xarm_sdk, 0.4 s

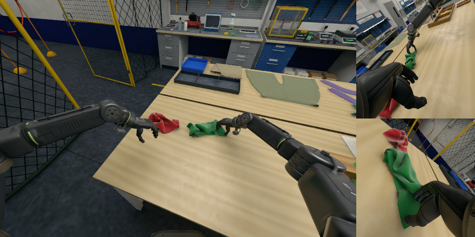R 645 -268 15, 4 4 -100, 78 62 5, 42, tips 13 12 105, 17 67 105, 3 67 105, -11 67 102, -23 68 92. L 479 127 167, -15 -9 -99, -49 87 0, 44, tips 12 -11 104, 17 -68 105, 4 -67 105, -11 -68 102, -23 -69 92. Base. Head 0 45. Camera 136 0 635, 70 0 -71, 0 -100 0
right.set_servo_cartesian([644.9, -267.6, 15.2, 176.9, -0.2, 128.5])
right.set_gripper_position(444)
right.move_thumb(12.5, 12.0, 104.6)
right.move_index(17.5, 66.8, 105.3)
right.move_middle(3.2, 66.5, 105.2)
right.move_ring(-10.6, 67.0, 102.3)
right.move_little(-22.9, 68.3, 92.3)
left.set_servo_cartesian([478.7, 126.9, 167.5, -179.8, -9.9, -150.8])
left.set_gripper_position(460)
left.move_thumb(12.5, -11.3, 104.2)
left.move_index(17.3, -67.8, 105.0)
left.move_middle(3.7, -67.3, 105.2)
left.move_ring(-10.7, -68.1, 102.0)
left.move_little(-23.4, -69.3, 91.9)
base.move(0.0, 0.0, 0.0)
head.move(0.0, 45.0)

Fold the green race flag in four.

right.set_servo_cartesian([644.3, -267.5, 14.3, 176.9, -0.2, 128.5])
right.set_gripper_position(445)
right.move_thumb(12.5, 12.2, 104.6)
right.move_index(17.6, 67.2, 105.1)
right.move_middle(3.3, 66.3, 104.5)
right.move_ring(-10.6, 67.1, 102.3)
right.move_little(-22.9, 68.5, 92.2)
left.set_servo_cartesian([478.3, 127.1, 167.6, -179.8, -9.9, -150.8])
left.set_gripper_position(464)
left.move_thumb(12.6, -10.5, 104.2)
left.move_index(17.2, -68.0, 105.0)
left.move_middle(3.7, -66.8, 105.1)
left.move_ring(-10.6, -68.3, 102.0)
left.move_little(-23.3, -69.3, 91.9)
